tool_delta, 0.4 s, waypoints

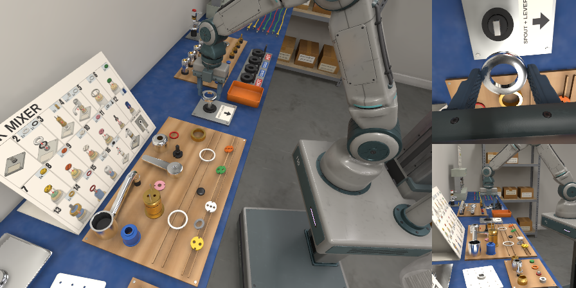R 22 532 706, 0 100 -1, 95 0 -31, 58. Camera 641, 6 75 66, 100 -9 0

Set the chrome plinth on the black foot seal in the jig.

R548493560501500500494
